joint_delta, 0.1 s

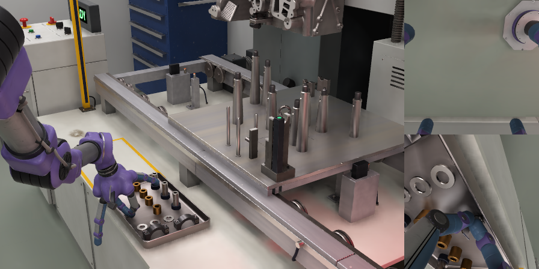R joints 32 -12 40 -5 -67 -32, 707 -148 25, 30 -14 -94, 41 91 0, 0, tips 0 -8 178, 132 0 168, 0 8 178, -132 0 168. L joints -1 137 118 -70 81 -93, 444 406 599, 0 0 -100, 0 -100 0, 195, tips 0 110 179, 110 0 179, 0 -110 179, -110 0 179. Camera -547 -744 888, 88 25 -41, 26 -96 -2

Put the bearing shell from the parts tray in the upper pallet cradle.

R499501499483507540514t500488501i509500493m500513500r491500493
